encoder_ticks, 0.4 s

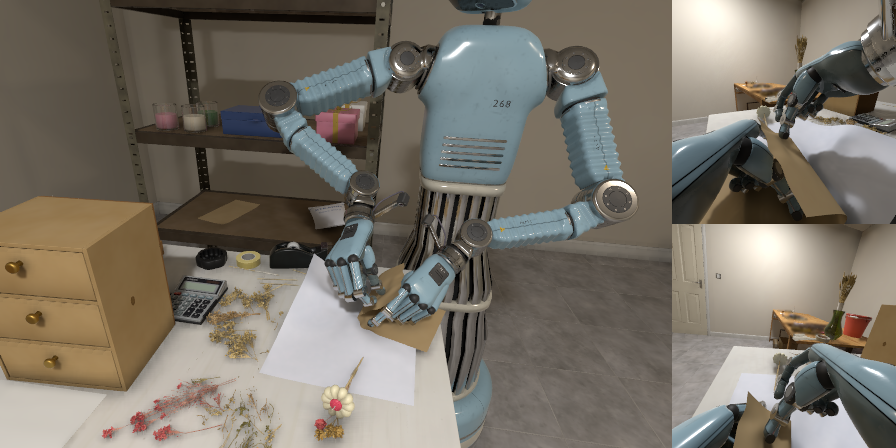R joints 32 72 -72 122 163 53 -42, 481 -215 77, 21 46 -86, 94 -35 5, 22, tips 17 40 127, 23 87 121, 7 69 81, -9 63 72, -20 61 62. L joints 38 22 -76 93 -13 -34 108, 418 -187 15, -20 -61 -76, -95 33 -1, 48, tips 16 -39 127, 16 -138 128, 7 -69 81, -9 -62 72, -21 -61 62. Torso joints 411. Camera 1050 -206 493, -90 -12 -42, -15 99 3
2414,2872,1227,3433,3901,2648,1565,22,17,40,127,23,87,121,7,69,81,-9,63,72,-20,61,62,2477,2294,1187,3103,1905,1665,3282,48,16,-39,127,16,-138,128,7,-69,81,-9,-62,72,-21,-61,62,411

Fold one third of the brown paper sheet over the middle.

2415,2870,1226,3428,3899,2646,1567,22,16,40,127,23,88,121,7,69,81,-10,63,72,-20,61,63,2480,2293,1182,3096,1915,1663,3281,48,15,-38,127,14,-136,128,7,-69,81,-9,-63,72,-20,-61,62,411
